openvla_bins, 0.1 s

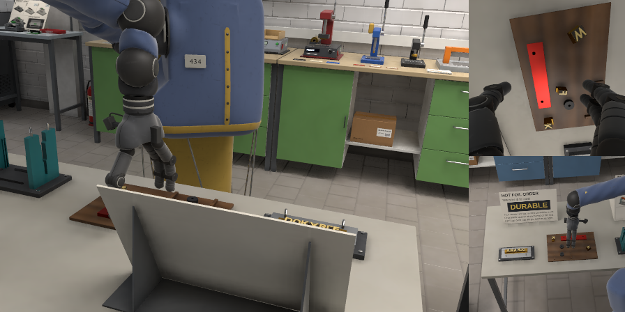R -193 78 959, -4 94 35, 50 -28 82, 134, tips 0 -79 177, 15 77 178, -15 77 178. Base. Camera 1358, 4 -94 -35

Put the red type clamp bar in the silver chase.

124 131 127 128 120 124 197 128 129 128 128 125 128 128 125 128 128 128 128
